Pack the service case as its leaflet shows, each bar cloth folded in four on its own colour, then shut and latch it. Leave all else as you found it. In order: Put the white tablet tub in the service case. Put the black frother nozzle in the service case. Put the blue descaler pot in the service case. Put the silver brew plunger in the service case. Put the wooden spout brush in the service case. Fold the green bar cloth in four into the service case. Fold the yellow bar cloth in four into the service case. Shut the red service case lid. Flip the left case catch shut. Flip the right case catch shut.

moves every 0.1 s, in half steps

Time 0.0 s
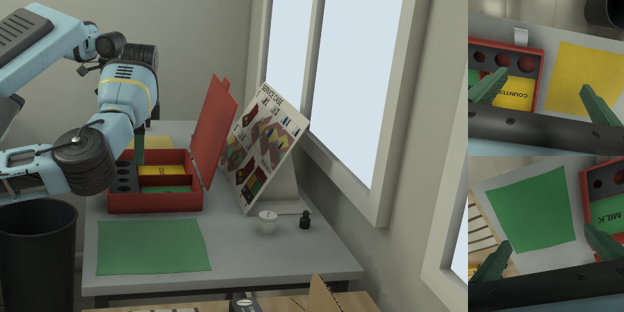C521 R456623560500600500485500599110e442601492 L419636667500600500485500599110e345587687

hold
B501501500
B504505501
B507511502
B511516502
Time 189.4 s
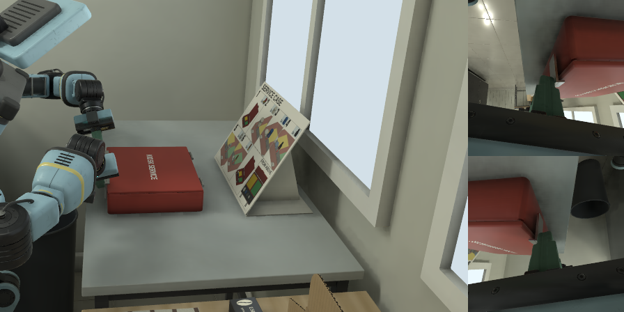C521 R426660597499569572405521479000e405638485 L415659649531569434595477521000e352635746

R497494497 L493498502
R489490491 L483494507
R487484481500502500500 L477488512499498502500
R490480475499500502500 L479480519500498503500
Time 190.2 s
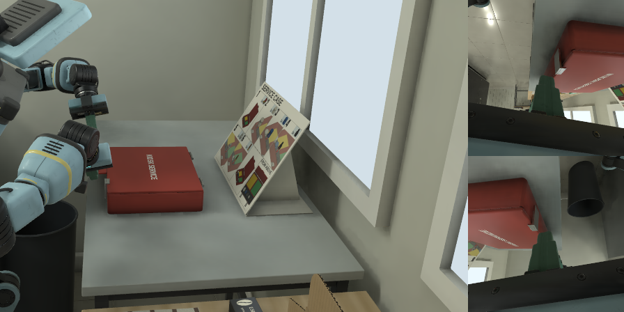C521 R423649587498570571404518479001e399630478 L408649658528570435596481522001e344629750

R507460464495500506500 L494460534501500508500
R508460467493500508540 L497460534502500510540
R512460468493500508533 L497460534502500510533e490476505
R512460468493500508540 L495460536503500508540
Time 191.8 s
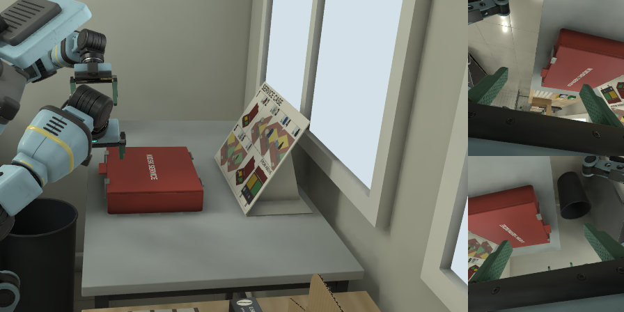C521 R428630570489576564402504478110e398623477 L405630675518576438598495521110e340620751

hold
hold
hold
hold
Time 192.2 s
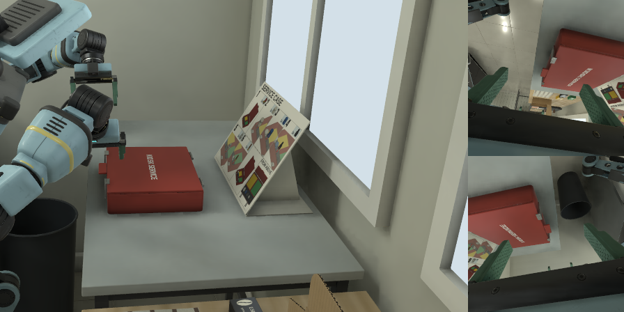C521 R428630570489576564402504478110e398623477 L405630675518576438598495521110e340621751

hold
hold
hold
hold
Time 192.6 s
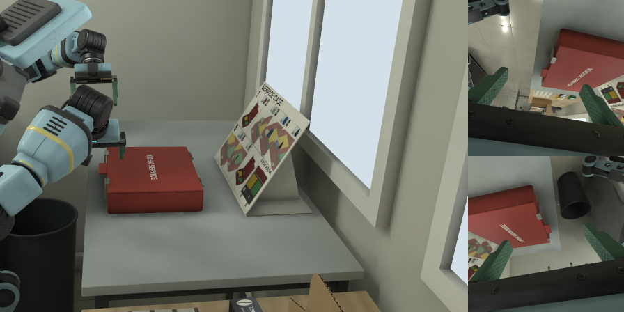C521 R428630570489576564402504478110e398623477 L405630675518576438598495521110e340621751

done
